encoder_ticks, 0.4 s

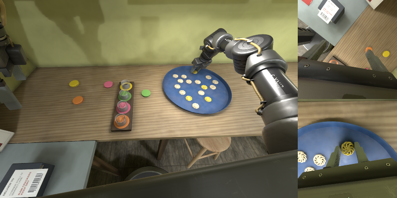R joints 92 26 -126 33 -50 27 -76, 747 -449 26, 31 4 -95, 13 -99 0, 39. L joints 156 25 -133 122 -77 49 93, 384 305 327, -11 28 -95, 93 36 0, 110. Torso joints 656. Base. Head -9 52. Camera 125 -12 546, 61 -9 -78, -15 -99 0
3100,2349,612,2429,1474,2355,1182,39,3822,2330,538,3436,1174,2602,3107,110,656,0,0,2048,1949,2635

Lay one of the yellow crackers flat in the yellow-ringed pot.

3181,2374,674,2595,1398,2257,1244,37,3821,2329,537,3435,1174,2602,3106,110,656,0,0,2048,1950,2634
